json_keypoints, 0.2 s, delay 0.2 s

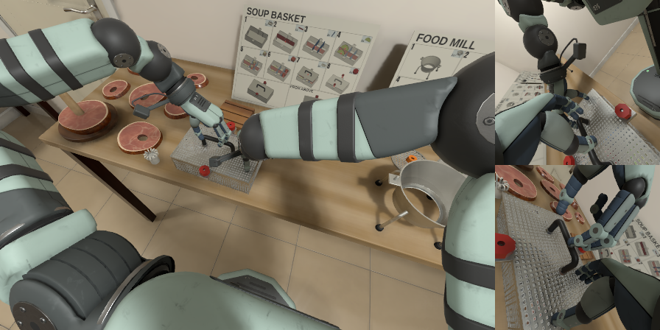R 433 140 80, 1 1 -100, 90 44 1, 70, tips 12 -3 104, 18 80 106, 3 78 104, -10 81 102. L 411 222 143, 0 -1 -100, -2 100 -1, 40, tips 13 -13 105, 20 -66 105, 5 -66 105, -8 -34 55. Base. Head 19 56. Camera 117 25 541, 52 18 -83, 33 -95 0
{"right": {"points": [432.1, 139.1, 199.5, 393.0, 120.3, 79.0, 473.5, 159.6, 80.1], "thumb": [12.4, -2.9, 104.0], "index": [17.5, 80.2, 105.6], "middle": [2.8, 78.3, 104.3], "ring": [-10.4, 81.0, 102.2]}, "left": {"points": [410.2, 222.6, 263.2, 410.2, 251.7, 142.9, 411.4, 191.5, 143.4], "thumb": [13.1, -12.8, 104.6], "index": [19.9, -65.5, 105.2], "middle": [5.5, -65.8, 105.1], "ring": [-8.3, -33.8, 55.1]}, "base": [0.0, 0.0, 0.000], "head": [0.332, 0.985]}

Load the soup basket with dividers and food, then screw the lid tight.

{"right": {"points": [431.1, 138.6, 186.0, 390.9, 118.7, 66.2, 470.3, 157.9, 65.8], "thumb": [13.0, -1.2, 104.4], "index": [17.6, 79.4, 105.7], "middle": [2.9, 79.9, 105.7], "ring": [-10.4, 80.8, 102.2]}, "left": {"points": [478.1, 219.9, 260.9, 464.9, 247.0, 140.9, 490.7, 192.7, 140.9], "thumb": [13.5, -12.4, 104.7], "index": [20.0, -66.0, 105.2], "middle": [5.5, -65.7, 105.1], "ring": [-8.2, -33.8, 55.2]}, "head": [0.333, 0.986]}
